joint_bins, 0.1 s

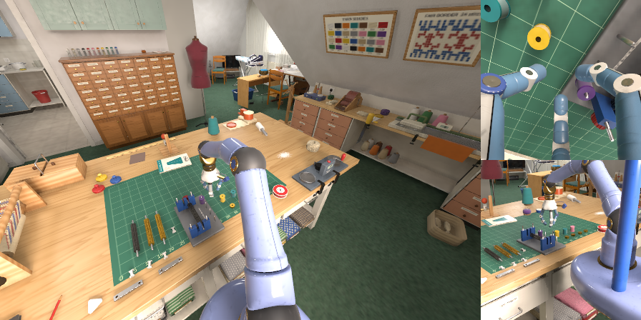R joints 26 51 27 72 -24 63 -87, 625 -103 89, 0 -1 -100, -2 100 -1, 38, tips 0 -27 147, 23 14 146, -23 13 146. Torso joints 590. Camera 15 105 750, 68 -42 -60, -52 -85 0

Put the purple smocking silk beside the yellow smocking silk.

121 129 126 124 130 130 141 67 128 128 128 128 128 128 128 128 128 128
